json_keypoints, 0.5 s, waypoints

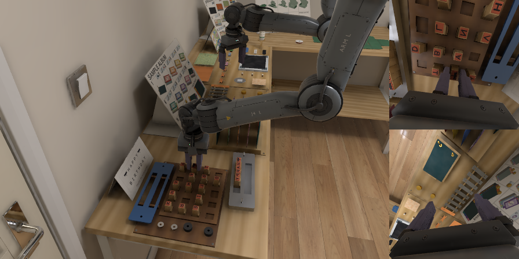R 340 -272 210, 0 0 -100, 71 71 0, 94. L 408 211 41, 0 0 -100, 100 0 0, 24. Base. Camera 238 953 735, 18 -79 -58, -98 -20 -2
{"right": {"points": [340.2, -271.5, 329.7, 300.1, -312.3, 209.8, 380.5, -231.5, 209.6]}, "left": {"points": [408.4, 210.8, 161.3, 429.9, 210.8, 41.2, 386.0, 211.0, 41.4]}, "base": [0.0, 0.0, 0.000]}

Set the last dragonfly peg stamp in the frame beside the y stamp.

{"right": {"points": [340.4, -271.7, 329.8, 300.3, -312.5, 209.9, 380.6, -231.7, 209.7]}, "left": {"points": [408.1, 211.8, 153.6, 429.9, 211.7, 33.6, 385.9, 212.0, 33.6]}}
